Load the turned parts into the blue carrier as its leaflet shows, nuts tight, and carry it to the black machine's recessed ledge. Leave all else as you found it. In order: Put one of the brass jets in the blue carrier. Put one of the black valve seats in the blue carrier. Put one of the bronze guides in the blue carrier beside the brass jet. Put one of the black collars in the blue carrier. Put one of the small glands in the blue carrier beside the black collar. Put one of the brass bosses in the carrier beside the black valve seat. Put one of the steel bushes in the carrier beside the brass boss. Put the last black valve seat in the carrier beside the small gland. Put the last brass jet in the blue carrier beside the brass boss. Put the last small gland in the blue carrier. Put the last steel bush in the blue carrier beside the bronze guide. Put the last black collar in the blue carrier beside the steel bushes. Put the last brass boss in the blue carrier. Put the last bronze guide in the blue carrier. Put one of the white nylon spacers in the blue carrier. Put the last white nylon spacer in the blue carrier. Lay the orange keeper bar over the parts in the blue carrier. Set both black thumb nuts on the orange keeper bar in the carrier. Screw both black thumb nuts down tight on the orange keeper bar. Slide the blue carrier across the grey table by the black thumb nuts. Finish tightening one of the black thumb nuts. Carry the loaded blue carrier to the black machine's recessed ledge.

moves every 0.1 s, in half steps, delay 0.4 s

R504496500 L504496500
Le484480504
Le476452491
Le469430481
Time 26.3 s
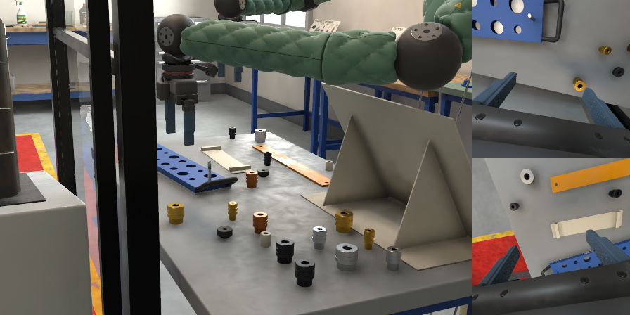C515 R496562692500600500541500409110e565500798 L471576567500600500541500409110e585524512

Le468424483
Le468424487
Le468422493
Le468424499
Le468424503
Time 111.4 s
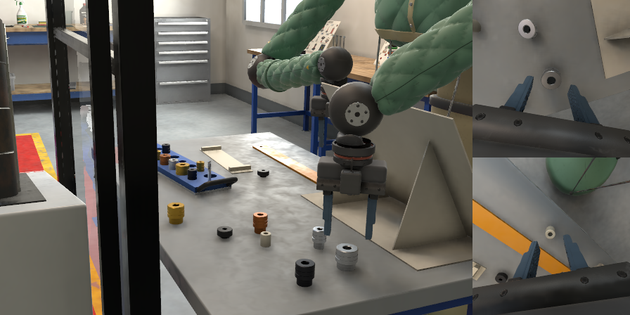C515 R565598637500600500597500478040e527563755 L549600490500600500597500477058e651468486

L502508504
L502502504
hold
hold
L500496502498500500467
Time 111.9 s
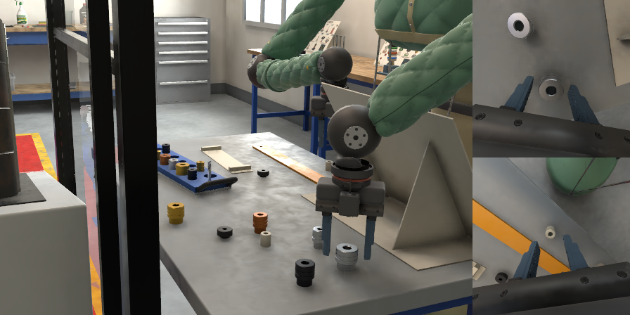C515 R565598637500600500597500478040e527563755 L549609490500600500597500477058e647472487

hold
L500496504500500500500
hold
hold
hold
L502494502
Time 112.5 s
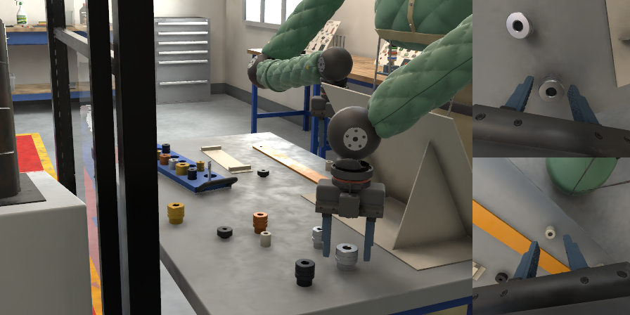C515 R565598637500600500597500478040e527563755 L549609490500600500597500477048e647473487

L502478502e488490500
L502456504e498480498
L500422506e516472496
L498398510e526468495
L487392528
L473402551
L460438577
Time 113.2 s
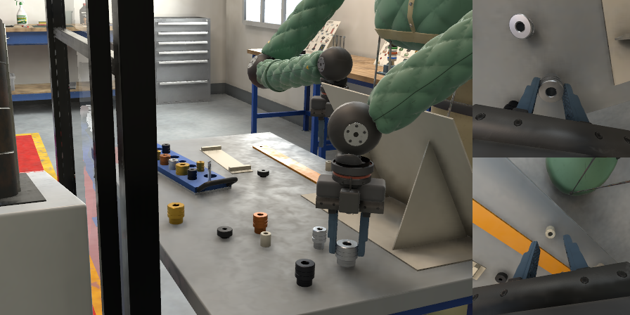C515 R564598637500600500597500478040e527563755 L549606490500600500597500477037e648470487

L449468593
L445488602e420504508
L447494602e412504512
Re498498494 L447494604e412506514
L449494603e414510516
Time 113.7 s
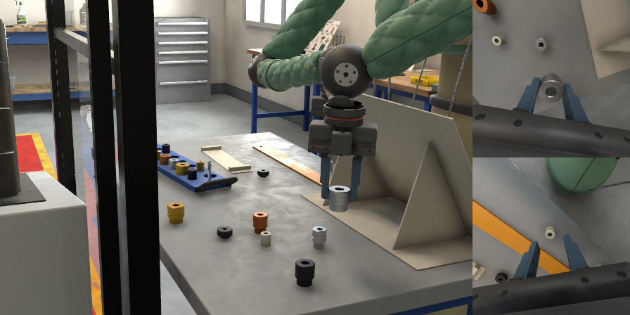C515 R565598637500600500597500478040e527563756 L544584499500600500597500477037e652463486

L449496601e411516521
L447492604e407512525
L447496604e403510529
L447496604
L447496602
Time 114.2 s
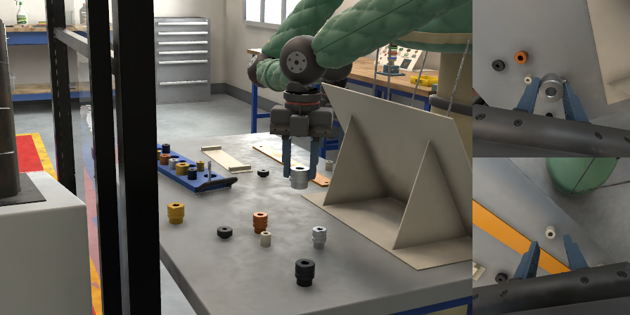C515 R565599637500600500597500478040e527563755 L530583524500600500597500477037e633464489

L447496606
L447494604e403514545
L449494603e405516549
L447494604e405514553
L449496601
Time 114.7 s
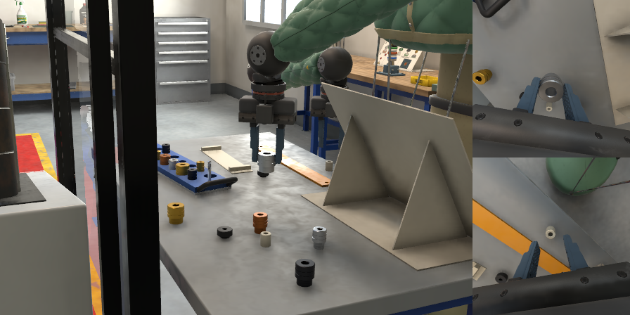C515 R564598637500600500597500478040e527563755 L516583550500600500597500477037e611466495

L447496602
L447496604
L447502602e416522566
L451512597e418524570
L460538581
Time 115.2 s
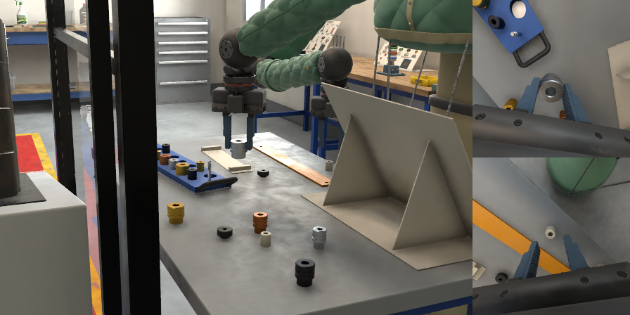C515 R565598637500600500597500478040e527563755 L501583575500600500597500477037e589468506

L470564563
L485568532
L494558514
L502538500
L504528500
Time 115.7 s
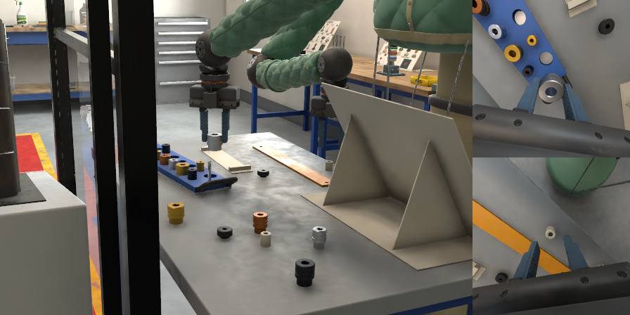C515 R565598637500600500597500478040e527563755 L488587600501600500597499477037e569474522

L502512500
hold
hold
hold
hold
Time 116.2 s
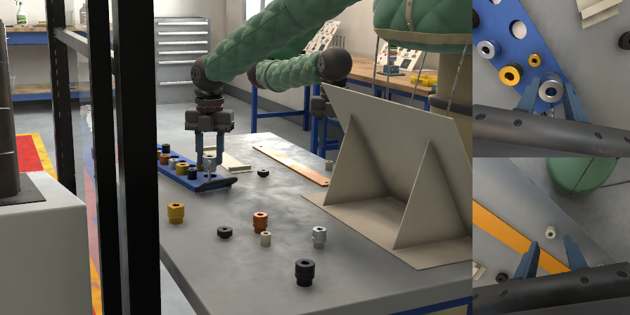C515 R564598637500600500597500478040e527563755 L485601604500600500597500477037e565483528

hold
L504496498
L506496498
hold
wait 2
L500498500
